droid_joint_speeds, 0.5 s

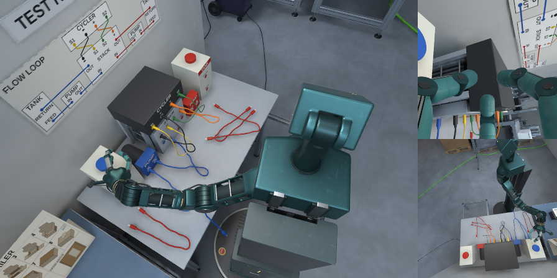R joints -110 47 77 -34 -74 94, 53 656 1173, 80 59 -13, 52 -56 65, 28, tips 0 -22 152, 19 11 152, -19 11 152. Torso joints 706. Base. Camera -260 109 2055, 47 19 -86, 28 -96 -6

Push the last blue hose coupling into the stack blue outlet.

[0.01, -0.01, 0.01, 0.01, 0.00, -0.01, 0.81, 0.000, 0.000, 0.000, 0.000, 0.000, 0.000, 0.000, 0.000, 0.000, 0.000, -0.272, -0.001, 0.015]
